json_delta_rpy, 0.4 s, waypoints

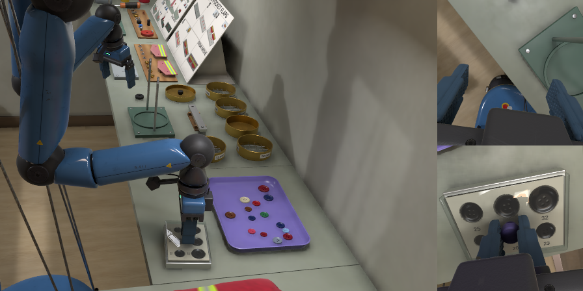R 337 -294 44, 1 -1 -100, -28 -96 1, 20. L 351 410 121, 21 14 -97, 57 -82 0, 94. Base. Camera -87 -1219 870, 39 77 -50, 91 -39 12

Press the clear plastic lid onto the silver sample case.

{"right": {"position": {"x": 0.1, "y": -0.1, "z": -10.8}, "rotation": {"roll": 0.3, "pitch": 0.5, "yaw": 0.0}, "grip": 0.00}, "left": {"position": {"x": 2.2, "y": -1.3, "z": -0.1}, "rotation": {"roll": 0.1, "pitch": 0.2, "yaw": 0.0}}, "base": {"forward": 0.2, "left": 0.0, "turn_left": 0.0}}
